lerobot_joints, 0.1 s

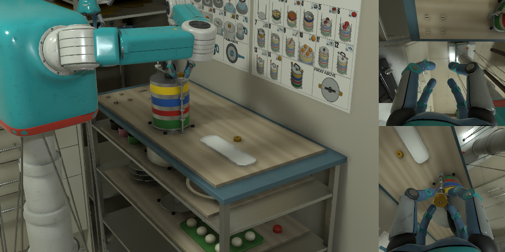R joints 81 31 -63 87 -95 98 147, 474 -76 224, 0 0 -100, -23 97 0, 38, tips 0 -26 123, 25 0 123, 0 25 123, -26 0 123. L joints 98 88 -85 124 -71 85 4, 365 327 300, 1 0 -100, 65 -76 0, 38, tips 0 26 123, 26 0 123, 0 -26 123, -25 0 123. Torso joints 509. Base. Camera -493 -1446 750, 54 74 -39, 80 -60 -2
{"right_j1.pos": 80.9, "right_j2.pos": 30.9, "right_j3.pos": -62.7, "right_j4.pos": 86.7, "right_j5.pos": -95.3, "right_j6.pos": 98.2, "right_j7.pos": 146.7, "right_grip.pos": 30, "right_thumb_x.pos": 0.0, "right_thumb_y.pos": -25.7, "right_thumb_z.pos": 122.8, "right_index_x.pos": 24.9, "right_index_y.pos": 0.0, "right_index_z.pos": 122.8, "right_middle_x.pos": 0.0, "right_middle_y.pos": 25.3, "right_middle_z.pos": 123.1, "right_ring_x.pos": -25.6, "right_ring_y.pos": 0.0, "right_ring_z.pos": 123.0, "left_j1.pos": 98.0, "left_j2.pos": 88.2, "left_j3.pos": -85.2, "left_j4.pos": 123.7, "left_j5.pos": -71.5, "left_j6.pos": 84.5, "left_j7.pos": 4.1, "left_grip.pos": 30, "left_thumb_x.pos": 0.0, "left_thumb_y.pos": 25.8, "left_thumb_z.pos": 122.8, "left_index_x.pos": 25.6, "left_index_y.pos": 0.0, "left_index_z.pos": 123.1, "left_middle_x.pos": 0.0, "left_middle_y.pos": -25.7, "left_middle_z.pos": 123.4, "left_ring_x.pos": -25.4, "left_ring_y.pos": 0.0, "left_ring_z.pos": 122.9, "t1.pos": 509.2, "forward.pos": 0.0, "left.pos": 0.0, "turn_left.pos": 0.0}

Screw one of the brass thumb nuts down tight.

{"right_j1.pos": 81.3, "right_j2.pos": 30.9, "right_j3.pos": -63.1, "right_j4.pos": 86.6, "right_j5.pos": -95.0, "right_j6.pos": 97.8, "right_j7.pos": 134.0, "right_grip.pos": 30, "right_thumb_x.pos": 0.0, "right_thumb_y.pos": -26.4, "right_thumb_z.pos": 122.5, "right_index_x.pos": 25.5, "right_index_y.pos": 0.0, "right_index_z.pos": 122.9, "right_middle_x.pos": 0.0, "right_middle_y.pos": 25.7, "right_middle_z.pos": 123.3, "right_ring_x.pos": -25.4, "right_ring_y.pos": 0.0, "right_ring_z.pos": 123.1, "left_j1.pos": 98.0, "left_j2.pos": 88.2, "left_j3.pos": -85.2, "left_j4.pos": 123.7, "left_j5.pos": -71.5, "left_j6.pos": 84.5, "left_j7.pos": 4.1, "left_grip.pos": 30, "left_thumb_x.pos": 0.0, "left_thumb_y.pos": 25.0, "left_thumb_z.pos": 122.8, "left_index_x.pos": 24.8, "left_index_y.pos": 0.0, "left_index_z.pos": 123.0, "left_middle_x.pos": 0.0, "left_middle_y.pos": -25.6, "left_middle_z.pos": 123.5, "left_ring_x.pos": -24.9, "left_ring_y.pos": 0.0, "left_ring_z.pos": 122.9, "t1.pos": 509.2, "forward.pos": 0.0, "left.pos": 0.0, "turn_left.pos": 0.0}
